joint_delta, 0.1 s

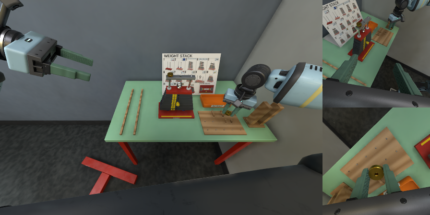R joints 117 67 -103 105 89 -81 72, 470 -388 163, 0 0 -100, 57 82 0, 28. L joints 83 42 -21 108 -76 88 -20, 482 166 432, 17 -83 -54, -98 -20 -1, 74. Torso joints 439. Base. Head -7 49. Camera 173 -9 588, 66 -8 -75, -12 -99 0

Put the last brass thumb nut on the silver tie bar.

R531473494506520483360472 B500500500
